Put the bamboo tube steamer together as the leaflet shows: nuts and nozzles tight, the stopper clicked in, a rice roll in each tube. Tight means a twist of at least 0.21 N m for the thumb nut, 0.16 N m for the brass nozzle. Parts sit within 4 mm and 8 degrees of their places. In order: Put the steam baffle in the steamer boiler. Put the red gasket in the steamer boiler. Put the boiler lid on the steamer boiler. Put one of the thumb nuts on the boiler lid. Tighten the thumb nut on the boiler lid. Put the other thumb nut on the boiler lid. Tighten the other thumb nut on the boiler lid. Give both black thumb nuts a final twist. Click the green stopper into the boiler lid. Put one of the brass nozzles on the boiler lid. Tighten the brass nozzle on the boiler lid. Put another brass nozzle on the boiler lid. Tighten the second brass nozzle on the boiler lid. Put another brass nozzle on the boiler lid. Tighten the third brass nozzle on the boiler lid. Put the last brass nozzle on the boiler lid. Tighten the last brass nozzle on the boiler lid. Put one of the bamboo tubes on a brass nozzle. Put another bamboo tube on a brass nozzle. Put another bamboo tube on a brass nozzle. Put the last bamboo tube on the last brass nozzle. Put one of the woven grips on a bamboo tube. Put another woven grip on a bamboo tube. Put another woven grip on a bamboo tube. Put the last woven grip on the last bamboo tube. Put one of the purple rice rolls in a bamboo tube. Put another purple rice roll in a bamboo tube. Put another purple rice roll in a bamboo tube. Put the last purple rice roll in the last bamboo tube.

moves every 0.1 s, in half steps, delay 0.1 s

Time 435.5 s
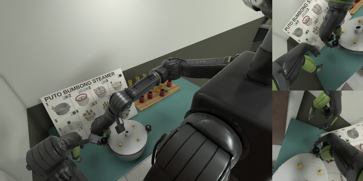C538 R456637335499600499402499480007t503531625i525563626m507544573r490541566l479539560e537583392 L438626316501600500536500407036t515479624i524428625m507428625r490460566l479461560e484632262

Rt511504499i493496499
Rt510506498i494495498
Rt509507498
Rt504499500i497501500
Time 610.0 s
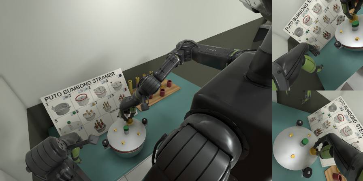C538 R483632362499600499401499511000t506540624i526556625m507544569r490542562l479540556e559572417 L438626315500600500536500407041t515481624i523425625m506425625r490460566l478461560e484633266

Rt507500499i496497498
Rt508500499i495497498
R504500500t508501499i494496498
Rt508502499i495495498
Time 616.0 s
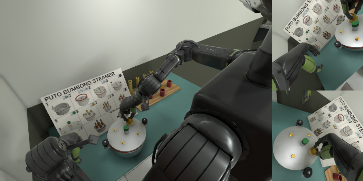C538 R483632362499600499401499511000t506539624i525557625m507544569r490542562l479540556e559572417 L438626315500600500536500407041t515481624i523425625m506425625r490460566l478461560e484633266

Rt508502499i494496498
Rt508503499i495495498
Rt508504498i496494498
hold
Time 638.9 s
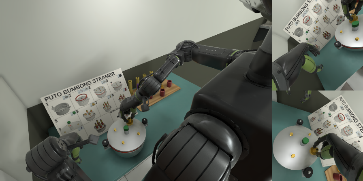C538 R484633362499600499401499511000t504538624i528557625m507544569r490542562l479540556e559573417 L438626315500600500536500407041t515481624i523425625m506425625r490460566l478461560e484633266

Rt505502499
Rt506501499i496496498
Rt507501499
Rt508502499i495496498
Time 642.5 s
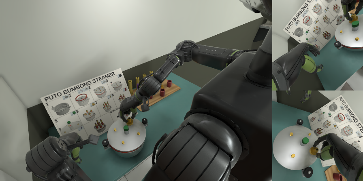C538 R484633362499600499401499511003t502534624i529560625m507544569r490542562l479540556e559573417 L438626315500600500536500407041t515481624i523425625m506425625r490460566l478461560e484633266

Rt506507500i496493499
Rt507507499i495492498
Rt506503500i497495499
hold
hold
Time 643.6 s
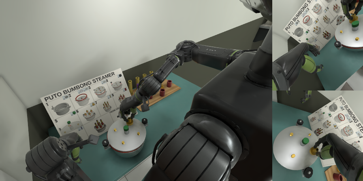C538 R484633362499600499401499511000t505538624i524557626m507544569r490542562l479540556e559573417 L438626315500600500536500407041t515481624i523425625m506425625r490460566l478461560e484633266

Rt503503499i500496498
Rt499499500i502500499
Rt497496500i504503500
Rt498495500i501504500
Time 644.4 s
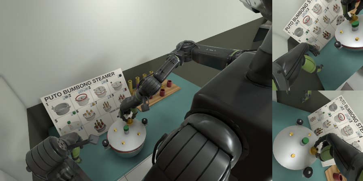C538 R484633362499600499401499511007t506531624i524563625m507544569r490542562l479540556e559573417 L438626315500600500536500407041t515481624i523425625m506425625r490460566l478461560e484633266

R502498500t499500500i501500500m500499502r500500502l500500501
Rt503499500i497501500m500499505r500498504l500498503
Rt507498500
Rr500500502l500499503
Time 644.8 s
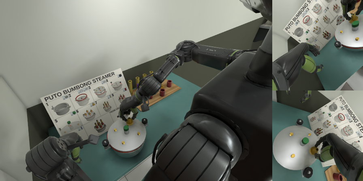C538 R484633362499600499401499511009t510530624i520564625m507544571r490541564l479540557e559573417 L438626315500600500536500407041t515481624i523425625m506425625r490460566l478461560e484633266

R500500498i498500500r500500501
hold
hold
hold
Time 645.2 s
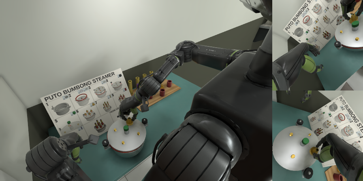C538 R483634362499600499401499511011t515528624i516566625m507543574r490540566l478539560e558573417 L438626315500600500536500407041t515481624i523425625m506425625r490460566l478461560e484633266

Rt500504500i500496500
hold
Rt500504500
Rt500501500i500496500
Rt500499500i500496500
Rt499500500i500499500
Rt500505499i500497499r500500499l501500499
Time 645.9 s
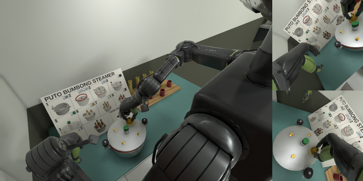C538 R483634362499600499401499511007t515530624i515561626m507543574r490540566l478539560e558573417 L438626315500600500536500407041t515481624i523425625m506425625r490460566l478461560e484633266

Rt501507498i501496498m500500497r500500497l501500497
Ri501495498
Rm500500497r500500497l500500497
Rt500505499m500500497r500500497l500500497
Rm500500497r500500497
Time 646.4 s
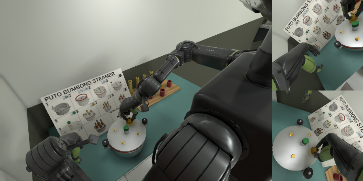C538 R483634362499600499401499511005t515532624i516560625m507544571r490540563l479539557e558573417 L438626315500600500536500407041t515481624i523425625m506425625r490460566l478461560e484633266

Rm500500497l500501498
hold
Rm500500498r500501499l500501499
hold
hold
Rr500501499
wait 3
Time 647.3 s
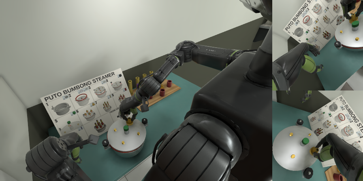C538 R483634362499600499401499511005t515532624i516560625m507544567r490542559l479540554e558573417 L438626315500600500536500407041t515481624i523425625m506425625r490460566l478461560e484633266

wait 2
Rt500503499i500497499m500500501r500500501l500500501
Rt500496500i500504500m500500502r500500502l500500502
Rt499495500i501505500m500500503r500500503
Rt495497500i506503500m500500503l500500502
Rt490501500i510499500m500500503r500499502l500499502
Rt487505500i511495500r500499502
Rt491507500i508493500m500500502l501500502
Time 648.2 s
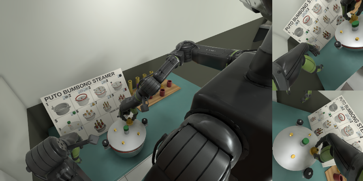C538 R483634362499600499401499511011t510528624i521564625m507544570r490541562l478540556e558573417 L438626315500600500536500407041t515481624i523425625m506425625r490460566l478461560e484633266

Rt497507500i502493500r500500502
Rt504508500i498492499
Rt506508499i495492498m500500501
Rt506505500i496495499
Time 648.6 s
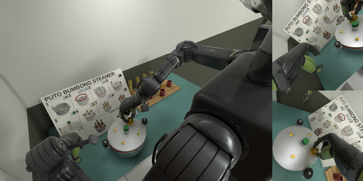C538 R483634362499600499401499511000t503536624i528556625m507544572r490541565l479540558e558573417 L438626315500600500536500407041t515481624i523425625m506425625r490460566l478461560e484633266

Rt506503500i497497499l500500501
Rt507503499i497497498
Rt508503499i496498498m500500501r500500501
Rt509502499i495498498
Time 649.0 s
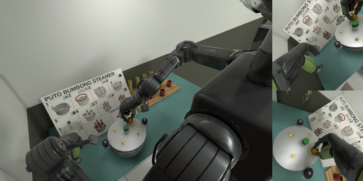C538 R483634362499600499401499511000t505537624i525556625m507544573r490541565l479540559e558573417 L438626315500600500536500407041t515481624i523425625m506425625r490460566l478461560e484633266

Rt510503499i495497499
Rt510504498i495496498
Rt509505498i496495498
Rt508506498
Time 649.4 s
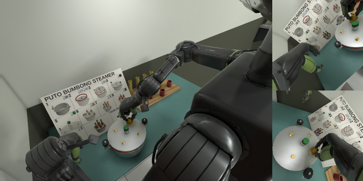C538 R483634362499600499401499511004t511533624i518559625m507544574r490541566l479540559e558573417 L438626315500600500536500407041t515481624i523425625m506425625r490460566l478461560e484633266

Rt505499500i498502500
Rt504496500i499505500
Rt502495500i499505500
Rt497497500i502503500
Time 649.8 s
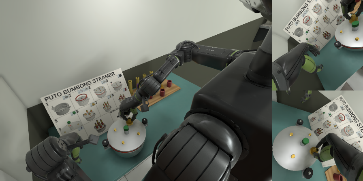C538 R483634362499600499401499511008t516530624i516562625m507544574r490541566l479540559e558573417 L438626315500600500536500407041t515481624i523425625m506425625r490460566l478461560e484633266

Rt491500500i508500500
Rt487504500i512496500
Rt488507500i512494500
Rt494507500i506493500
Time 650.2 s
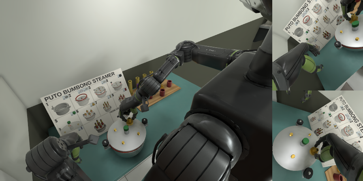C538 R483634362499600499401499511008t506530624i525562625m507544574r490541566l479540559e558573417 L438626315500600500536500407041t515481624i523425625m506425625r490460566l478461560e484633266

Rt501508500i499493499
Rt506508499i495492498
Rt507505500
Ri497496499
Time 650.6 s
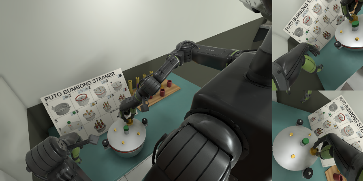C538 R483634362499600499401499511000t505538624i526555624m507544574r490541566l479540559e558573417 L438626315500600500536500407041t515481624i523425625m506425625r490460566l478461560e484633266

Rt506502500i497497499
Rt507502499i496497498
Rt508502499i495497498
Rt509502499i495497498
Rt509502499i495497498
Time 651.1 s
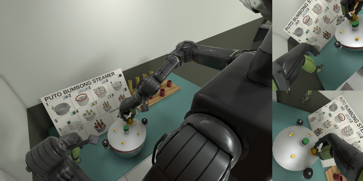C538 R483634362499600500401499511000t507537624i523557625m507544574r490541566l479540559e558573417 L438626315500600500536500407041t515481624i523425625m506425625r490460566l478461560e484633266

Rt509504498i496496498
Rt508505498i497495498
Rt505506499
Rt503503499i499498499
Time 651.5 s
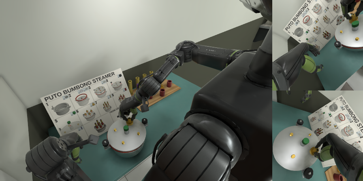C538 R483634362499600499401499511004t513533624i517559625m507544574r490541566l479540559e558573417 L438626315500600500536500407041t515481624i523425625m506425625r490460566l478461560e484633266

Rt503497500i499503500
Rt503495500i499506500
hold
Rt500497500
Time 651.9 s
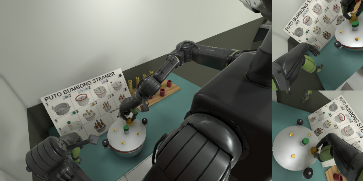C538 R483634362499600499401499511008t516530624i516562625m507544574r490541566l479540559e558573417 L438626315500600500536500407041t515481624i523425625m506425625r490460566l478461560e484633266

R502498500i500501500
Rt499499500
Rt500501500
Rt499500500
Ri499501501m499500501l500499500
Rt499500500i499502501
Rt500504500i500497500
Rt500504500i501495500
Rt500504500
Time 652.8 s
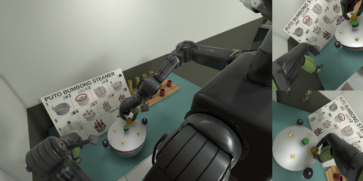C538 R483634362499600499401499511012t515528624i515566625m506544574r490541566l479539559e558573417 L438626315500600500536500407041t515481624i523425625m506425625r490460566l478461560e484633266

Rt499504500i500496500
Rt500499500i500495500
Ri500495500
Rt501507498i501494498m500500499
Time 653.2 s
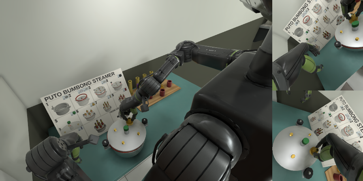C538 R483634362499600499401499511007t515531624i515561626m506544575r490541566l479539559e558573417 L438626315500600500536500407041t515481624i523425625m506425625r490460566l478461560e484633266

Rt502520494i503483493m500500497r500500498l500501498
Rt503530488i505473486r500500497l501500497
Rt504532486i506472485m500500497
Ri506471485m500500497r500500497l501500498
Rm500500497r500500497l500500498
Rm500500497l500500498
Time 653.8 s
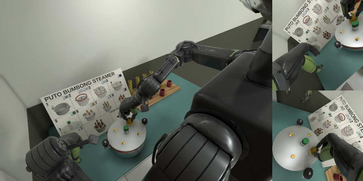C538 R483634362499600499401499511003t515533624i516558625m506544571r491541563l480539556e558573417 L438626315500600500536500407041t515481624i523425625m506425625r490460566l478461560e484633266

Rm500500497r499500497l500500498
hold
Rm500500497r500501497l500501498
hold
Rm500500497r500501498l500501498
hold
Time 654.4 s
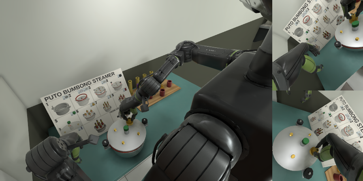C538 R483634362499600499401499511003t515533624i516558625m506544565r490541558l479540553e558573417 L438626315500600500536500407041t515481624i523425625m506425625r490460566l478461560e484633266

hold
Rm500501498r500501499l500501499
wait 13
R502498500500502500500
R502498500500504500500
R504498500500506500500
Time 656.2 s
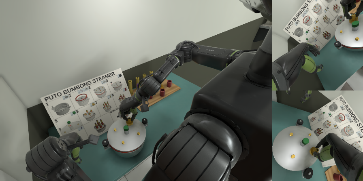C538 R483634362499600499401500512004t515533624i516558625m506545562r490542556l478542551e558573417 L438626315500600500536500407041t515481624i523425625m506425625r490460566l478461560e484633266

R504498500500508500500
R502498500500508500500
R502498500500508500500
R504498500500508500500
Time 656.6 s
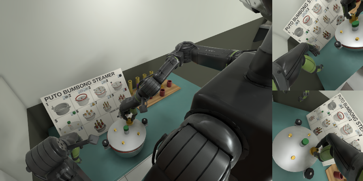C538 R483634362500600499401500517004t515533624i516558625m506545562r490542556l478542551e558573416 L438626315500600500536500407041t515481624i523425625m506425625r490460566l478461560e484633266

R504498500500508500500
R502498500500508500500
R502498500500508500500
R504498500500508500500
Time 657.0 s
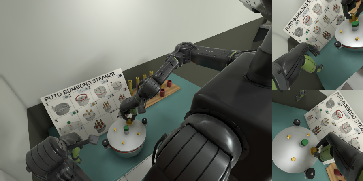C538 R483634362500600499403500522004t515533624i516558625m506545562r490542556l478542551e557574415 L438626315500600500536500407041t515481624i523425625m506425625r490460566l478461560e484633266

R504498500500508500500
R502498500500508500500
R502498500500508500500
R504498500500508500500
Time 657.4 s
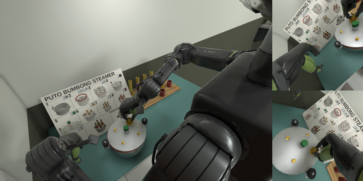C538 R483634362500600499404500528004t515533624i516558625m506545562r490542556l478542551e556575415 L438626315500600500536500407041t515481624i523425625m506425625r490460566l478461560e484633266

R504498500500508500500
R502498500500508500500
R504498500500508500500
R504498500500508500500
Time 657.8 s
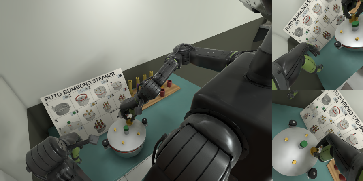C538 R483634362500600499406500534004t515533624i516558625m506545562r490542556l478542551e555575414 L438626315500600500536500407041t515481624i523425625m506425625r490460566l478461560e484633266

R502498500500508500500
R504498500500508500500
R504498500500508500500
R502498500500508500500
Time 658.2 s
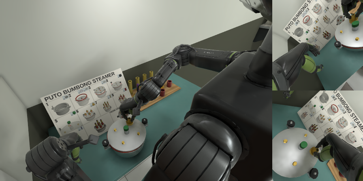C538 R483634362500600499408500539004t515533624i516559625m506545562r490542556l478542551e554576413 L438626315500600500536500407041t515481624i523425625m506425625r490460566l478461560e484633266

R504498500500508500500
R504498500500508502500
R504498500500508500500
R504498500500508500500
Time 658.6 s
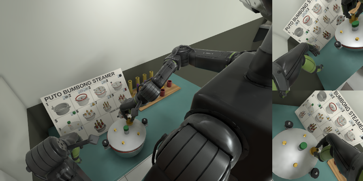C538 R483634362499600499410500544004t515533624i516558625m506545562r490542556l478542551e553577412 L438626315500600500536500407041t515481624i523425625m506425625r490460566l478461560e484633266

R502498500500506500500
R504498500500504500500
hold
hold
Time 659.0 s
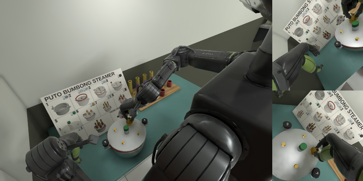C538 R483634362499600499413500548004t515533624i516559625m506545562r490542556l478542551e552577411 L438626315500600500536500407041t515481624i523425625m506425625r490460566l478461560e484633266

Rt503522492i504479491
Rt501507498i501494498
Rt500499500i500501500
R502498500t500497500i499503500
Rt500494500i499504500m500500501
Rt500488500i499512500m500500502r500498503l501498503
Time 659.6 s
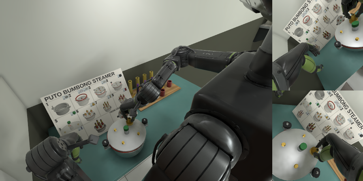C538 R483634362499600499413500549008t515531624i516562625m506545562r490542556l478542551e552577411 L438626315500600500536500407041t515481624i523425625m506425625r490460566l478461560e484633266

Rt500490500i499510500m500498507r500498506l500498505
Rt500495500m500497507r500499505l500499504
Ri500501500m500499508r500500503l500500502
Rm500500505r500500502l500500502
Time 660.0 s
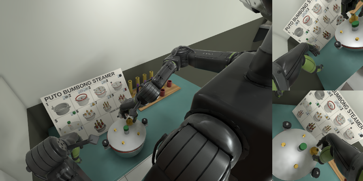C538 R483634362499600499413500549021t514521624i515572625m506543569r490540561l478540555e552577411 L438626315500600500536500407041t515481624i523425625m506425625r490460566l478461560e484633266

Rr500500502
Rm500501502r500500502
Rr500500502l500500502
Rr500500503l501499503
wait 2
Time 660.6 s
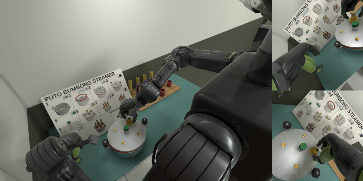C538 R483634362499600499413500549021t515522624i515572625m506544574r490540565l478539558e552577411 L438626315500600500536500407041t515481624i523425625m506425625r490460566l478461560e484633266

hold
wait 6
R504496500500486500500
R504496500500472500500
R504498502500468500500
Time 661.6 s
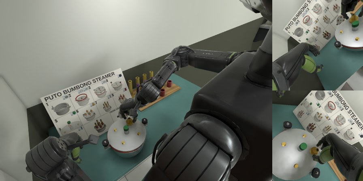C538 R483634362500600499411500545021t515522624i515572625m506544574r490540566l479539560e553577412 L438626315500600500536500407041t515481624i523425625m506425625r490460566l478461560e484633266

R504498500500468502500
R502498500500468502500
R502498500500466500500e517486513
R502498500500466500500
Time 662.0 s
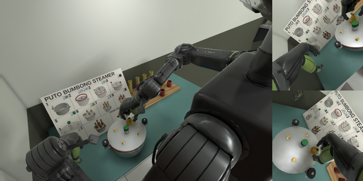C538 R483634362499600499403500522021t515522624i515572625m506544574r490540566l479539560e557576415 L438626315500600500536500407041t515481624i523425625m506425625r490460566l478461560e484633266

R502498500500468500500
R504500500498468500500
R502496500498468502500
R502496500500468502500
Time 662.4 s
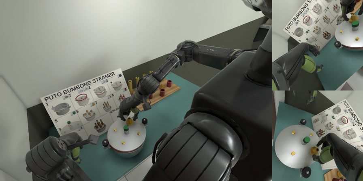C538 R483634362500600499400500497021t515522624i515572625m506544574r490540566l479539560e561573418 L438626315500600500536500407041t515481624i523425625m506425625r490460566l478461560e485633266

R502498502500470500500
R504498500500480500500
R504498500
hold
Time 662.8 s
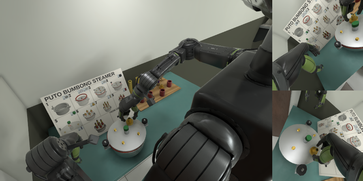C538 R483634362500600499403500477021t515522624i515572625m506544574r490540566l479539560e562571419 L438626315500600500536500407041t515481624i523425625m506425625r490460566l478461560e485633266

hold
Rt500504500i500495500
hold
Rt500504500i500495500
Rt500503500i500495500
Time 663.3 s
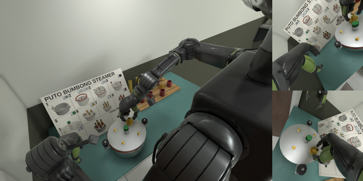C538 R483634362500600499403500477017t515524624i515569625m506544574r490540566l479539560e562571419 L438626315500600500536500407041t515481624i523425625m506425625r490460566l478461560e485633266

Rt500503500i500495500
Rt500503500i500495500
Rt500504500i500495500
Ri500495500
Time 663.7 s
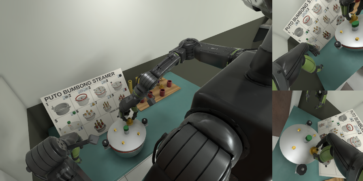C538 R483634362500600499403500477011t515528624i515563625m506544574r490540566l479539560e562571419 L438626315500600500536500407041t515481624i523425625m506425625r490460566l478461560e485633266

Rt500504500
Rt500504500i500500499
hold
Rt501505499i502491498r500500499l500501499
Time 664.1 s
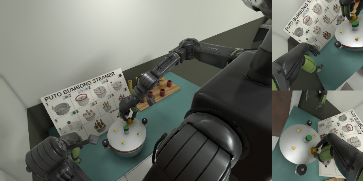C538 R483634362500600499403500477006t515531624i515561626m506544574r490540566l479539560e562571419 L438626315500600500536500407041t515481624i523425625m506425625r490460566l478461560e485633266

Rt502517494i504478493m500499497r500500497l500501498
Rt503527488i506468486m500500497l501500497
Rt504529486i506467483m500500497r500500497l501500497
Rt503530487i505467483m500500497r500500497
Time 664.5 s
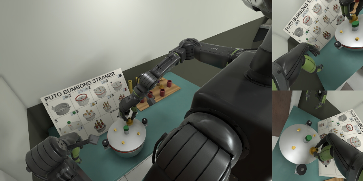C538 R483634362500600499403499477003t515533624i517559626m506544572r490540564l479539558e562571419 L438626315500600500536500407041t515481624i523425625m506425625r490460566l478461560e485633266

Rm500500497l500500498
Rm500500497r500500497l500500498
Rm500500497l500500498
Rm500500497r500500497l500501498
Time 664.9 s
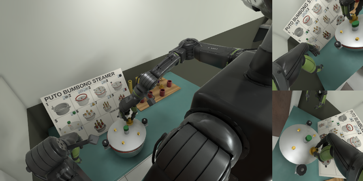C538 R483634362499600499403499477003t515533624i516558626m507544568r491540561l479539555e562571419 L438626315500600500536500407041t515481624i523425625m506425625r490460566l478461560e485633266

hold
R504498500m500500497r499501498l500501498
hold
hold
Rm500501498r500501499l500501499
